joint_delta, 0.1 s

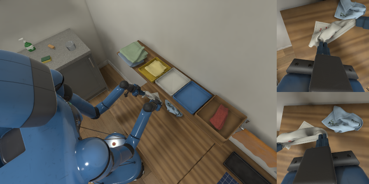R joints -22 10 102 -6 -71 9, 605 -31 110, 64 15 -75, 22 -98 0, 2. L joints -2 4 111 17 -80 -25, 566 136 108, 55 -31 -78, -49 -87 1, 3. Torso joints 658. Base. Camera 205 -392 1138, 28 47 -84, 78 -62 -9

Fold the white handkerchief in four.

R487468566465460546498 L485479548480488538497 B500500500
